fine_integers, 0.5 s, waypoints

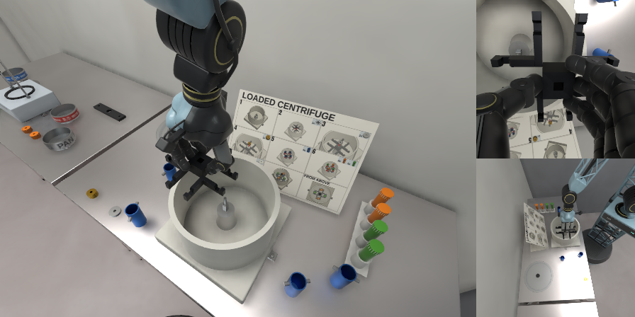R 449 -260 275, 12 11 -99, 69 70 16, 36, tips 0 -27 176, 30 20 177, 0 32 179, -30 22 178. Camera 111 -277 640, 66 -13 -74, -18 -98 1
44917,-25998,27535,11579,28309,2249,3577,0,-2725,17592,3034,2002,17669,0,3182,17942,-3034,2209,17791

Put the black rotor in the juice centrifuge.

39469,-30798,25388,11631,28377,2296,2073,0,-1457,17194,3034,1839,17569,0,1125,17312,-3034,2133,17794
